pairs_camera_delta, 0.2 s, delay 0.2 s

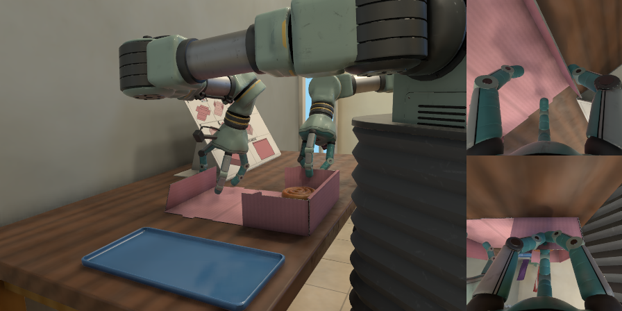R 188 42 888, -23 92 -31, 55 -14 -83, 1, tips 0 -4 145, 7 4 146, -11 8 148. L -35 63 920, -27 90 34, -83 -39 39, 77, tips 0 49 147, 39 -23 147, -39 -23 146. Base. Camera 1067, -4 -98 -18

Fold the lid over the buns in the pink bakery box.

R: position x=-1 y=+1 z=+0 rotation rx=-0.1 ry=+0.1 rz=+0.1 grip=+6 thumb thumb_x=+0 thumb_y=+13 thumb_z=-8 index index_x=-18 index_y=-10 index_z=-13 middle middle_x=+22 middle_y=-14 middle_z=-15 | L: position x=+7 y=-4 z=-6 rotation rx=-3.7 ry=+1.2 rz=-5.7 grip=+7 thumb thumb_x=+0 thumb_y=+1 thumb_z=-1 index index_x=+5 index_y=-2 index_z=+0 middle middle_x=-5 middle_y=-3 middle_z=+0 | base forward=+0 left=+0 turn_left=+0.0
